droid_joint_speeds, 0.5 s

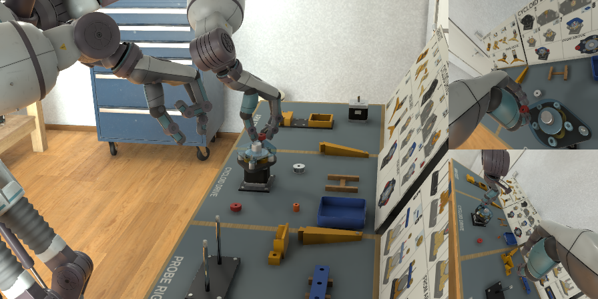R joints 87 86 -49 130 78 -52 3, 615 -333 259, 32 -6 -95, 73 65 20, 11, tips 22 36 153, 23 81 155, 9 54 92. L joints 140 24 -123 115 71 -84 132, 683 58 112, -1 0 -100, -75 -66 0, 16, tips 22 -38 153, 34 -75 154, 9 -75 153. Torso joints 442. Base. Camera 950 -1467 691, -21 90 -37, 98 22 -4

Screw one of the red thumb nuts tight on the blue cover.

[0.00, 0.01, 0.00, 0.00, 0.00, 0.01, 0.00, 0.90, 0.000, 0.000, 0.000, 0.000, 0.000, 0.000, 0.000, 0.000, 0.000, 0.11, 0.42, -0.19, 0.16, -0.47, 1.22, -1.66, 0.99, 0.000, -0.003, -0.001, 0.000, 0.000, 0.000, 0.000, 0.002, -0.001, 0.000, 0.000, 0.000, 0.000]
